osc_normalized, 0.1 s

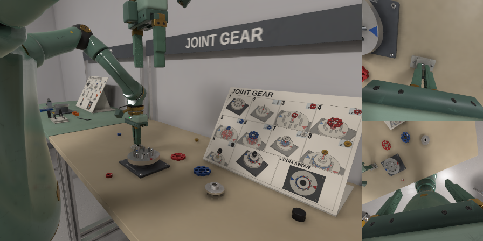R 358 -36 350, 0 0 -100, 0 -100 0, 110. L 442 334 37, 0 0 -100, -20 98 0, 7. Base. Camera 180 -487 338, 49 84 -24, 86 -50 0

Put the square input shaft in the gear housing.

[0.000, 0.000, 0.000, 0.000, 0.000, 0.000, -1.00, 0.002, 0.001, 0.057, 0.000, 0.000, 0.000, 1.00, 0.000, 0.000, 0.000]
